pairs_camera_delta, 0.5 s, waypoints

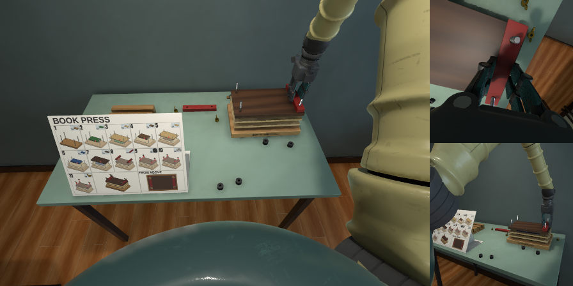R 345 -207 886, -1 62 79, 100 -4 4, 29. Head -14 52. Camera 722, 0 -62 -78

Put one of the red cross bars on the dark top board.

position x=-1 y=+2 z=+2 grip=-29
